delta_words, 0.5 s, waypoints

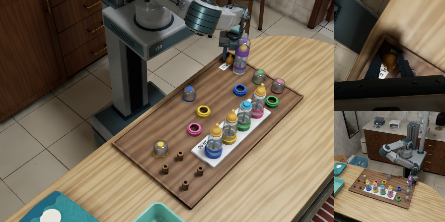R 283 1231 1369, -1 100 0, 99 1 -11, 36. Base. Camera 1260, 1 76 65, 100 -1 0

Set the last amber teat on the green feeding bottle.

R right 0 tipaway 0 close 20 B500500500
